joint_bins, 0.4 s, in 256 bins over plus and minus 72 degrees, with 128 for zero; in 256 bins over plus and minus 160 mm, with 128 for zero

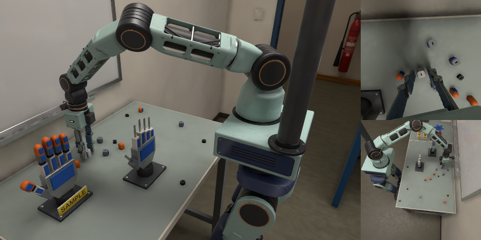R joints -35 69 -33 72 40 51 -20, 609 176 31, -1 0 -100, 24 -97 0, 38. Torso joints 435. Base. Camera -124 759 644, 42 -77 -48, -87 -49 1

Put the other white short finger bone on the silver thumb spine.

128 128 128 129 128 127 128 1 128 128 128 128
